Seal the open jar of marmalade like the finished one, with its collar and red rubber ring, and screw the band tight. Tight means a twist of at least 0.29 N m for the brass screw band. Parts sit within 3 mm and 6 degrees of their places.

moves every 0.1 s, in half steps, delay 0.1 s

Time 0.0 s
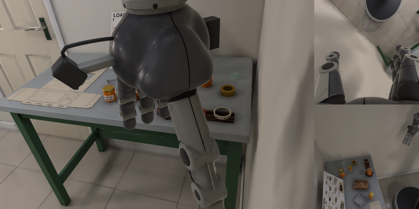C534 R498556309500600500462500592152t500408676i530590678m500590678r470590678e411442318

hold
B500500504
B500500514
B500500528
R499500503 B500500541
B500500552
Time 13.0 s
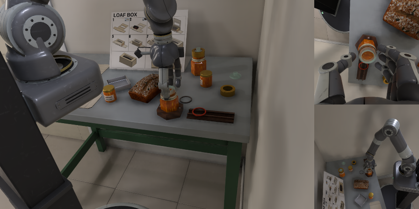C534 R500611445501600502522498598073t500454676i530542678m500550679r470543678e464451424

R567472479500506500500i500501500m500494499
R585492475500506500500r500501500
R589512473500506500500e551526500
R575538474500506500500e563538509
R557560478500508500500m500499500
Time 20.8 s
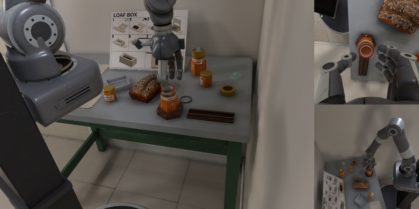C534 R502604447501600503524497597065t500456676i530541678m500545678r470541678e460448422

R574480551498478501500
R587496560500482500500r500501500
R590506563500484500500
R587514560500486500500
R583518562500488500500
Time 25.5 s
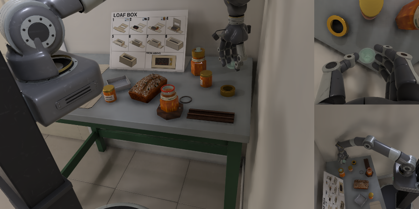C534 R569618495500600502478499598045t500466676i530528677m500535678r470528677e498499446

R423450448498512501500
R418462444498510501500
R413470440498508501500
R415474439498508501500
R417478438499508503500
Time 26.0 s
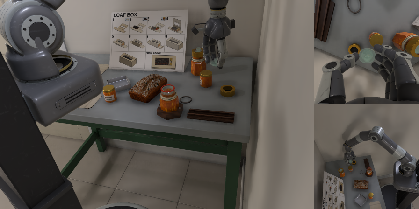C534 R546608479501600502488499599045t500466676i530527677m500535678r470527677e484472438

R416482436499510503500
R416484436499510503500
R412484441497510502500
R410484442497510502500
R414484444498510501500
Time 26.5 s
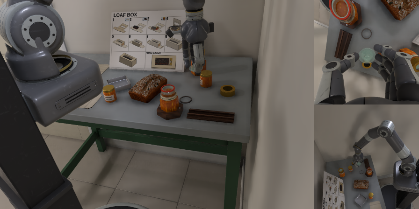C534 R522603462501600501497499600045t500466676i530527677m500535678r470527677e471456428

R421484445499510503500
R427486448499508503500
R436490454498506501500
R446492464498506501500
R458492472499506503500
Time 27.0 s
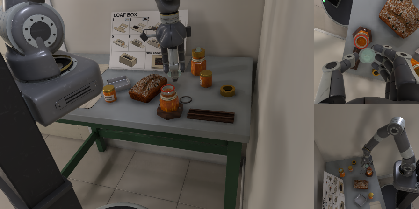C534 R503600449501600501505499600045t500466676i530527677m500535678r470527677e458447420

R471494478
R482496485498502501500
R491498493
hold
hold
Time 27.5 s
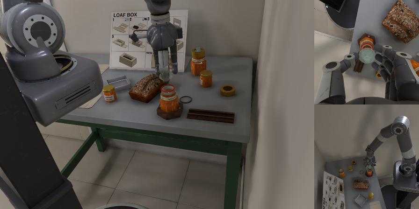C534 R498599446500600501507499600045t500466676i530527677m500535678r470527677e455445417

Rt500507499i500499500m500490498r500499500
hold
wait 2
R500512500
R500526500
R502534499
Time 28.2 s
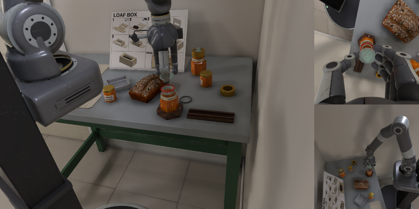C534 R499601446500600501507499600045t500467676i530527677m500535678r470526677e458446419

R503534501
R500530500
R500526500
R500520500
R500516500
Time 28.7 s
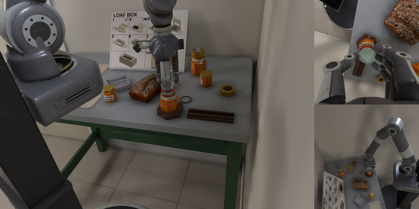C534 R499609446500600500507500600045t500467676i530527677m500535678r470526677e464451423

R500508500
hold
hold
hold
Rt500503499m500495499
Rt500501500m500499500
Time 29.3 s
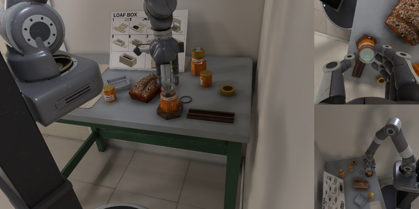C534 R499611446500600501507499600047t500466676i530527677m500536679r470527677e465451424

Rt500498500i500502500m500501500r500502500
Rt500497500i500503500m500503500r500503500
Rt500496500i500505500m500504500r500505500
Rt500492500i500511501m500507500r500511501
Rt500490500i500513501m500508500r500513501
Rt500492500m500504500r500511501
Ri500506500r500506500
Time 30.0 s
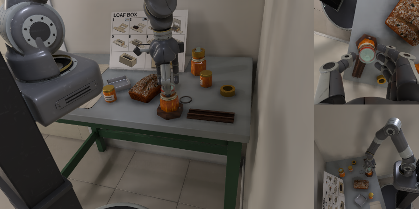C534 R499611446500600501507499600065t500456676i530540678m500544679r470540678e465451424

Rt500498500
hold
Ri500501500r500501500
hold
R500502500
R500492500
R500476500500504500500
R505462501500508500500t500494500i500506500m500505500r500506500
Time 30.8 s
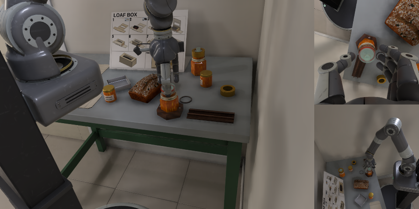C534 R499608446500600501508499600066t500454676i530543678m500544679r470543678e463450423

R515456505500514500500
R541462515500518500500e484494500
R572476527500518500500
R591490537500518500500
R601500538498516501500
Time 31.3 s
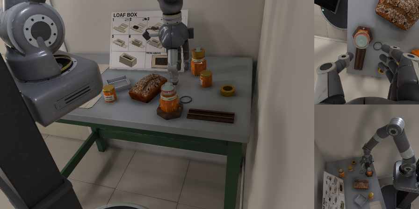C534 R513600451500600501524499597076t500449676i530549678m500549678r470549678e463450424

R601506538500514500500
R600512539500512500500
R600520539500512500500
R597528538501514497500
R590538535501518497500
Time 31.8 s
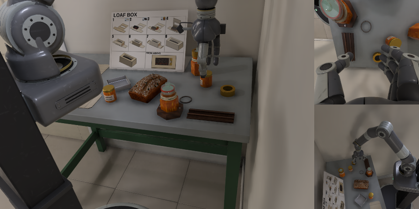C534 R541605462499600500536501593077t500449676i530549678m500549678r470549678e479464434

R586550531502520499500
R574562526502518499500
R554570521501518497500
R532566516502516496500
R517556509502512496500
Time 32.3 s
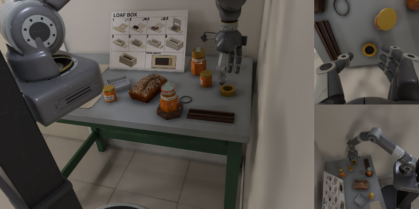C534 R558621469499600500552501585077t500449676i530549678m500549678r470549678e492484442

R508542502501508497500
R503528501501506497500
R500514500
hold
hold
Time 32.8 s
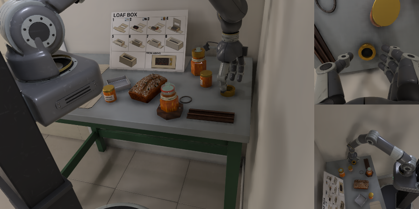C534 R559628469500600500556500583077t500449676i530549678m500549678r470549678e494489443

hold
R498512501
R498524501
R500530500
R500530500
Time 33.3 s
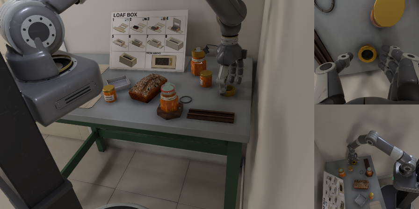C534 R559632469500600500556500583077t500449676i530549678m500549678r470549678e496492444

R499524498
R499514498
R502506499
R500502500
hold
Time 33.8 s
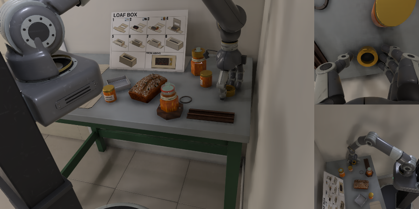C534 R559636469500600500556500583077t500449676i530549678m500549678r470549678e497494444

hold
Rt500504500i500496500m500496500r500496500
Rt500512500i500488500m500488500r500488500
Ri500488500m500488500r500488500
Rt500512500i500488500m500487500r500488500
Rt500512500i500489500m500489500r500489500
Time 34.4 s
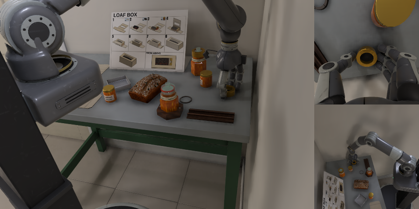C534 R559636469500600500556500583055t500459676i530537678m500538679r470537678e497494444

Rt500504499i500500499m500498499r500500499
Rt500508497i500500499m500495498r500500499
Rt500514496i500498499m500490497r500498499
Ri500496499r500496499
Rt500514497i500494499m500485497r500494499
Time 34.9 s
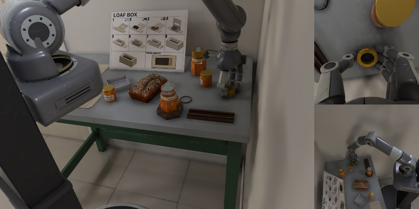C534 R559636469500600500556500583053t500464675i530531677m500541679r470531677e497494444

Ri500495499m500483497r500495499
Rm500482497
R501496502t500513497i500497500m500481497r500496500
R501482502500492500500t500514497
R500464500500482500500
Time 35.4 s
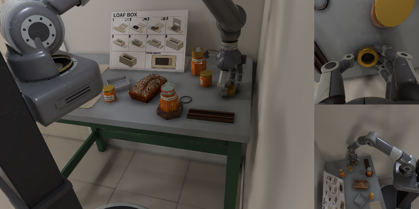C534 R559634469500600500554500584053t500465675i530527677m500540679r470528677e496493444

R497440499500472500500
R494418497500462500500e476444479
R484402496500450500500
R472396491499440503500
R458402483499436503500
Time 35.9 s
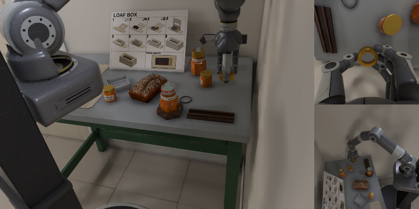C534 R556612468501600501516499599053t500465676i530527677m500540679r470528677e489476436

R446414476498434501500
R430430472498432501500
R418444467498432501500
R408460462498436501500
R404474459499442503500
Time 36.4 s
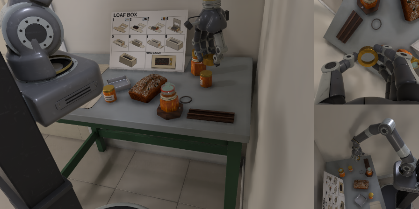C534 R536594460501600501454500589053t500465676i530527677m500540679r470528677e475456421

R401486459499450503500
R398492458498456501500
R398500458498456501500
R402508460499450503500
R421518468499450503500
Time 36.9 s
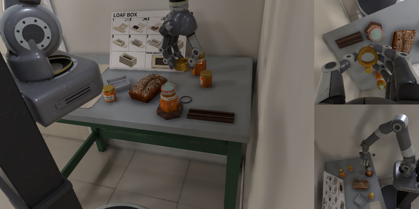C534 R509593448501600501419500558053t500465676i530527677m500540679r470528677e460446410

R443524478498452501500
R465524488498458501500
R481524495499468503500
R490518499499478503500
R498512501500488500500
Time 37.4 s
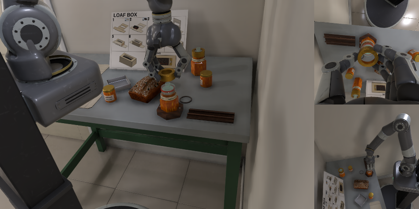C534 R499599445500600500403500526052t500465676i530527677m500540679r470528677e461446410

R500506500500494500500
hold
hold
hold
hold
R501510502
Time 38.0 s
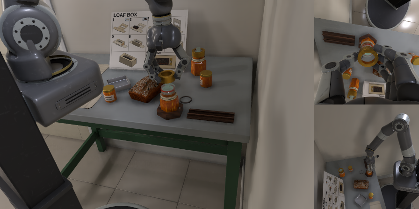C534 R499600445500600500403500523052t500465676i530527677m500540679r470528677e462446410

R501522502
R502528503
R502530503
R501528502t500513497m500480495r500496498
R497526499
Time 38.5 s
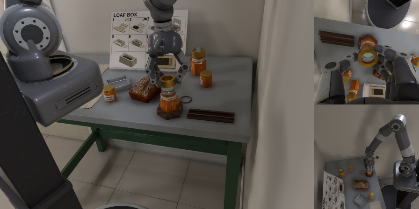C534 R500606446499600500403499523052t500465676i530527677m500540679r470528677e468450414

R497522499
R497516499
R499510498m500483497r500499500
hold
hold
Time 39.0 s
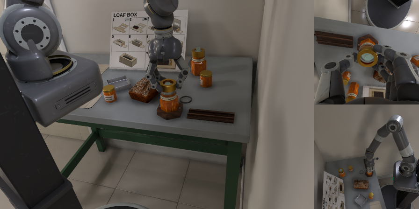C534 R500610446499600500403499523052t500463676i530526677m500539677r470527676e470451415

R499508498499524498500
R499506498499550498500
R499506498499578498500
R497502499499598498500e476498535
R496500500500608500500e475498536
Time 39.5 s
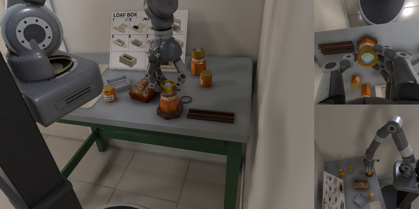C534 R499611445500600500423500564053t500464676i530526677m500540678r470528677e467451420

R498500501500610500500
R498500501500608500500
R499500503500608500500
R499500503500608500500
R500500504502608499500
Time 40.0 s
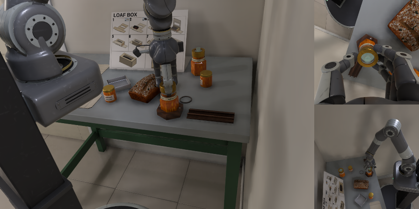C534 R498611446500600499517501599053t500464676i530526677m500540678r470528677e461452429

R500500504502608499500
R500500504500608500500
R500500504500608500500
R502500503502608499500e472508535
R502500503501608497500e470510536
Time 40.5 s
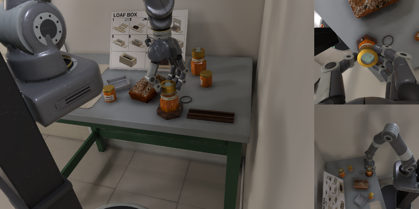C534 R498611446499600500594501535053t500464676i530526677m500540678r470528677e454454438

R502500503499608498500e470512536
R504500502500608500500e471514538
R504500502502608499500
R503500501499608498500
R503500501499606498500
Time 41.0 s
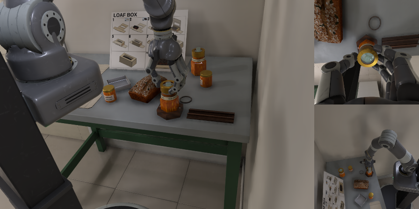C534 R499611447499600500577501436053t500464676i530526677m500540678r470528676e446458449

R504500500499608498500
R503500498499608498500
R503502498499608498500
R502502496500604500500
R503500498500584500500
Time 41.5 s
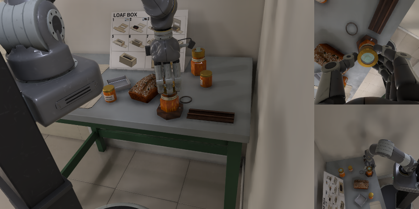C534 R499611447500600500484500401053t500464676i530526677m500540678r470528676e438466460

R502500499500560500500i500498498m500481496r500497499
R502500499500532500500
hold
hold
R500500500t500510498i500499500m500486498r500498500
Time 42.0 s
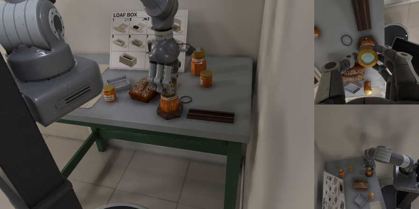C534 R500611447500600500448500415053t500464676i530526675m500540678r470528676e435469464

Rt500503499m500495499r500499500
Rt500499500i500501500m500501500r500501500
R500500500500494500500t500498500i500502500m500502500r500502500
R500502500500474500500t500497500i500504500m500503500r500504500
R500502500500452500500t500496500i500504500m500503500r500504500
R500500500500424500500t500488500i500516501m500511499r500517500
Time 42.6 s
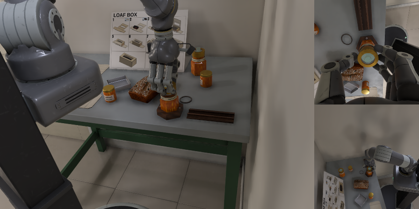C534 R500611447500600500460500408059t500462676i530529676m500544679r470531677e437467461

R498500501500402500500i500516502m500509500r500517501
R498500501500394500500i500513502m500504500r500512501e529472462
R498500501500394500500m500497500e529474462
R497500499500394500500i500503500e532474460
R497500499500394500500
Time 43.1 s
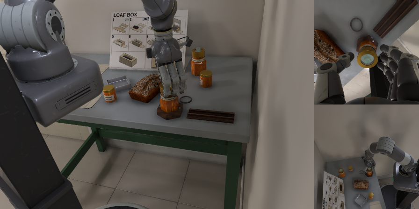C534 R499612447500600500551500414076t500451676i530546678m500550678r470547678e445460451

R497500499500392500500
R496500498500392500500m500499500
R498500497501394502500
R500500496501394502500
R501500497500394500500
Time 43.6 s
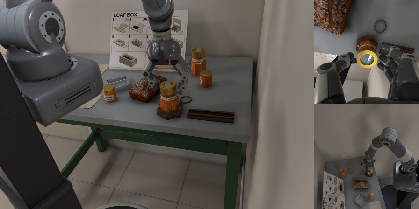C534 R499612447500600500600500501074t500451676i530547678m500548678r470547678e455454439

R499500498500394500500
R499500498500394500500
R501500497500394500500
R501500497500394500500
R502500499500394500500e520498474
